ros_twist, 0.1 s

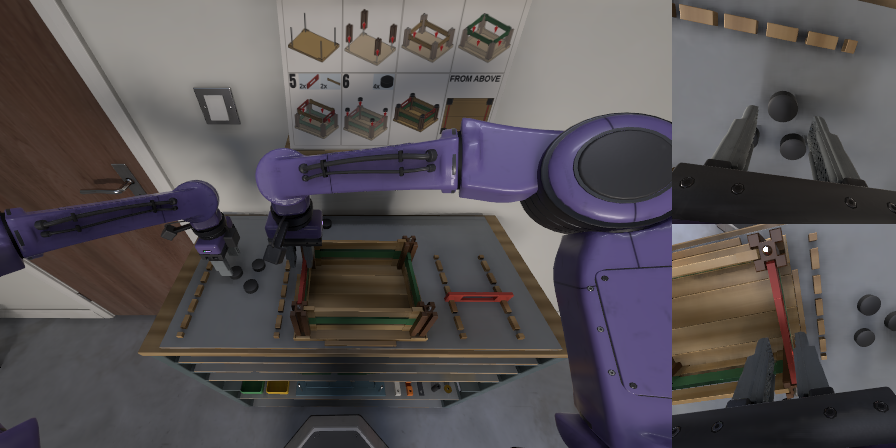R 428 66 173, 0 0 -100, 2 100 0, 24. L 499 270 67, 0 0 -100, 100 -2 0, 52. Base. Camera 130 -1 592, 69 -1 -72, -1 -100 0

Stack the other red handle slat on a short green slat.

right_twist: {linear: {x: -0.004, y: -0.024, z: 0.005}, angular: {x: 0.00, y: 0.00, z: 0.09}}
right_gripper: {position: 0.024}
left_twist: {linear: {x: 0.000, y: 0.000, z: 0.000}, angular: {x: 0.00, y: 0.00, z: 0.00}}
left_gripper: {position: 0.052}
cmd_vel: {linear: {x: 0.000, y: 0.000}, angular: {z: 0.00}}
